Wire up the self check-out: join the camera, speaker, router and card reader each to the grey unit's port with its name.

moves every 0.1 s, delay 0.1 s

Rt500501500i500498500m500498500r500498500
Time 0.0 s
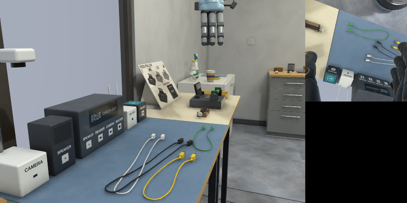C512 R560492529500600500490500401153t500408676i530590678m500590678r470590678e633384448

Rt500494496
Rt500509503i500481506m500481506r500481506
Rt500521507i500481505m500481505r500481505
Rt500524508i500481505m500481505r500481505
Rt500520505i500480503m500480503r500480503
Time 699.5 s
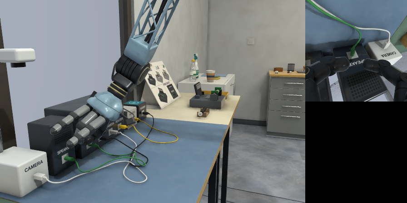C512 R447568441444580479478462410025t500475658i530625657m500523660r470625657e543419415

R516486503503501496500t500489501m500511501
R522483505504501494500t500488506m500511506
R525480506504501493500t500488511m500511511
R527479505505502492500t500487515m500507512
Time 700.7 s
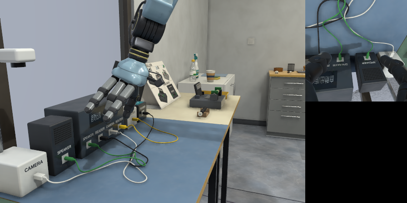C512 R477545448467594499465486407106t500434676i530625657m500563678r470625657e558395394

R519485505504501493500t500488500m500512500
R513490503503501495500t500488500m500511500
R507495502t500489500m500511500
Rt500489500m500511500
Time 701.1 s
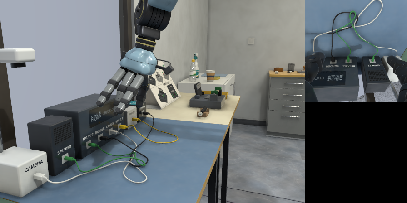C512 R484540449474597503463493407134t500421676i530625657m500578678r470625657e561393387

Rt500492501m500511500
R500500500
Rt500494500
Rt500496499
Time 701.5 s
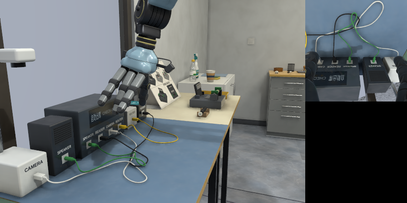C512 R484540450475597503463493408153t500411677i530625657m500591678r470625657e561394387

Rm500499500
hold
hold
hold
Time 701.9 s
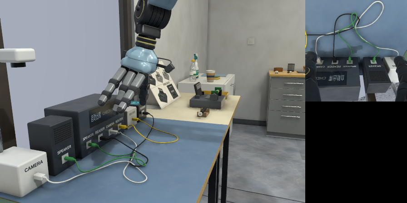C512 R484540450475597503463493408153t500408676i530625657m500590678r470625657e561394387

hold
hold
hold
hold
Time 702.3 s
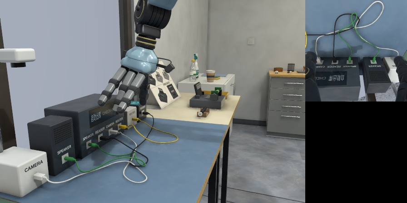C512 R484540450475597503463493408153t500408676i530625657m500590678r470625657e561394387

hold
hold
hold
hold
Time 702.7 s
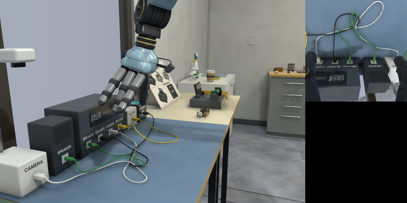C512 R484540450475597503463493408153t500408676i530625657m500590678r470625657e561394387

done
